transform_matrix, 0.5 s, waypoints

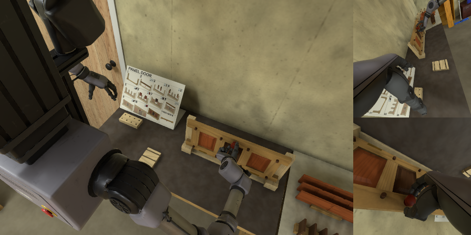R 562 -399 233, 100 -1 0, 1 37 -93, 39, tips 15 20 124, 23 74 125, 5 74 125, -11 40 66, -27 38 60. L 440 260 373, 0 1 -100, -50 87 1, 96, tips 15 12 123, 26 -105 124, 5 -106 125, -16 -106 122, -40 -102 103. Base. Camera -133 -411 1141, 60 28 -74, 45 -89 2
right matrix: -0.006 0.007 1.000 0.562 -0.928 0.373 -0.008 -0.399 -0.373 -0.928 0.004 0.233; gripper: 0.039; thumb: 0.015 0.020 0.124; index: 0.023 0.074 0.125; middle: 0.005 0.074 0.125; ring: -0.011 0.040 0.066; little: -0.027 0.038 0.060
left matrix: -0.866 -0.500 -0.004 0.440 -0.500 0.866 0.007 0.260 0.000 0.008 -1.000 0.373; gripper: 0.096; thumb: 0.015 0.012 0.123; index: 0.026 -0.105 0.124; middle: 0.005 -0.106 0.125; ring: -0.016 -0.106 0.122; little: -0.040 -0.102 0.103
base: 0.000 0.000 0.000

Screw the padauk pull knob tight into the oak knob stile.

right matrix: -0.005 -0.004 1.000 0.562 -1.000 0.002 -0.005 -0.401 -0.002 -1.000 -0.004 0.234; gripper: 0.017; thumb: 0.015 0.032 0.124; index: 0.022 0.064 0.125; middle: 0.005 0.064 0.125; ring: -0.012 0.040 0.066
left matrix: -0.866 -0.500 -0.003 0.440 -0.500 0.866 0.007 0.260 -0.001 0.008 -1.000 0.374
